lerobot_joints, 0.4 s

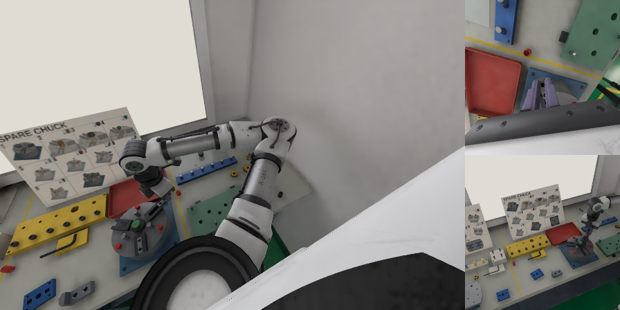R joints 55 94 -89 135 94 -88 139, 575 71 950, 0 0 -100, -86 -50 0, 11. Torso joints 677. Base. Head -26 49. Camera 241 -34 1466, 60 -29 -75, -44 -90 0
{"j1.pos": 55.5, "j2.pos": 93.8, "j3.pos": -88.7, "j4.pos": 134.8, "j5.pos": 93.5, "j6.pos": -88.4, "j7.pos": 139.0, "grip.pos": 10, "t1.pos": 677.3, "forward.pos": 0.0, "left.pos": 0.0, "turn_left.pos": 0.0, "pan.pos": -25.8, "tilt.pos": 48.6}

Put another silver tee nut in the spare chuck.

{"j1.pos": 54.3, "j2.pos": 93.8, "j3.pos": -88.5, "j4.pos": 135.4, "j5.pos": 93.7, "j6.pos": -88.4, "j7.pos": 140.9, "grip.pos": 0, "t1.pos": 677.5, "forward.pos": 0.0, "left.pos": 0.2, "turn_left.pos": 0.0, "pan.pos": -25.8, "tilt.pos": 48.6}
